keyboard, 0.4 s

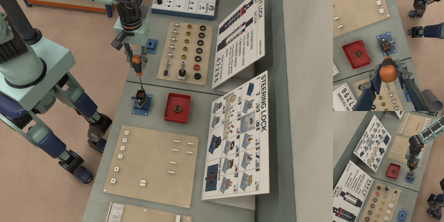R -104 717 599, 0 100 0, -97 0 24, 31. Base. Camera 1768, 0 87 49, 100 0 0

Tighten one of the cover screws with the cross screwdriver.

> d2 s1 q50 x9
